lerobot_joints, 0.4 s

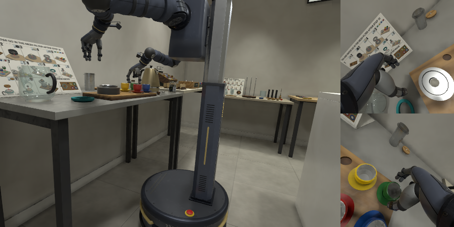R joints 52 42 -78 129 22 -93 84, 446 -122 886, 1 0 -100, 100 -9 1, 68, tips 15 5 125, 24 88 125, 7 88 125, -10 40 65, -21 39 59. L joints 67 67 -67 129 55 -73 53, 479 230 1002, 0 0 -100, -98 17 0, 69, tips 15 -5 125, 24 -88 125, 6 -89 126, -10 -40 66, -21 -39 60. Torso joints 712. Base. Camera -228 1029 931, 32 -93 -19, -94 -34 7
{"right_j1.pos": 52.2, "right_j2.pos": 42.1, "right_j3.pos": -77.7, "right_j4.pos": 128.6, "right_j5.pos": 22.0, "right_j6.pos": -92.8, "right_j7.pos": 84.2, "right_grip.pos": 71, "right_thumb_x.pos": 14.9, "right_thumb_y.pos": 4.9, "right_thumb_z.pos": 124.5, "right_index_x.pos": 23.8, "right_index_y.pos": 88.0, "right_index_z.pos": 125.2, "right_middle_x.pos": 6.6, "right_middle_y.pos": 87.8, "right_middle_z.pos": 125.2, "right_ring_x.pos": -9.8, "right_ring_y.pos": 39.7, "right_ring_z.pos": 65.1, "right_little_x.pos": -21.2, "right_little_y.pos": 39.0, "right_little_z.pos": 59.5, "left_j1.pos": 67.1, "left_j2.pos": 67.0, "left_j3.pos": -67.3, "left_j4.pos": 129.3, "left_j5.pos": 55.2, "left_j6.pos": -72.9, "left_j7.pos": 53.0, "left_grip.pos": 71, "left_thumb_x.pos": 15.0, "left_thumb_y.pos": -4.7, "left_thumb_z.pos": 124.7, "left_index_x.pos": 23.7, "left_index_y.pos": -87.8, "left_index_z.pos": 125.3, "left_middle_x.pos": 6.4, "left_middle_y.pos": -88.6, "left_middle_z.pos": 125.6, "left_ring_x.pos": -9.9, "left_ring_y.pos": -39.9, "left_ring_z.pos": 66.1, "left_little_x.pos": -21.4, "left_little_y.pos": -38.6, "left_little_z.pos": 59.9, "t1.pos": 712.4, "forward.pos": 0.0, "left.pos": 0.0, "turn_left.pos": 0.0}

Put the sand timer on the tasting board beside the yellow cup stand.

{"right_j1.pos": 56.2, "right_j2.pos": 46.2, "right_j3.pos": -75.4, "right_j4.pos": 130.0, "right_j5.pos": 28.1, "right_j6.pos": -90.8, "right_j7.pos": 80.8, "right_grip.pos": 70, "right_thumb_x.pos": 14.9, "right_thumb_y.pos": 5.9, "right_thumb_z.pos": 124.5, "right_index_x.pos": 23.8, "right_index_y.pos": 87.0, "right_index_z.pos": 125.2, "right_middle_x.pos": 6.6, "right_middle_y.pos": 88.0, "right_middle_z.pos": 125.2, "right_ring_x.pos": -9.8, "right_ring_y.pos": 39.8, "right_ring_z.pos": 66.0, "right_little_x.pos": -21.0, "right_little_y.pos": 39.1, "right_little_z.pos": 58.6, "left_j1.pos": 67.2, "left_j2.pos": 66.9, "left_j3.pos": -67.3, "left_j4.pos": 129.3, "left_j5.pos": 55.2, "left_j6.pos": -73.1, "left_j7.pos": 53.1, "left_grip.pos": 72, "left_thumb_x.pos": 15.1, "left_thumb_y.pos": -4.7, "left_thumb_z.pos": 124.7, "left_index_x.pos": 23.6, "left_index_y.pos": -88.4, "left_index_z.pos": 125.3, "left_middle_x.pos": 6.3, "left_middle_y.pos": -88.8, "left_middle_z.pos": 125.6, "left_ring_x.pos": -9.9, "left_ring_y.pos": -40.2, "left_ring_z.pos": 65.5, "left_little_x.pos": -21.0, "left_little_y.pos": -39.1, "left_little_z.pos": 59.5, "t1.pos": 712.0, "forward.pos": 0.0, "left.pos": 0.0, "turn_left.pos": 0.0}
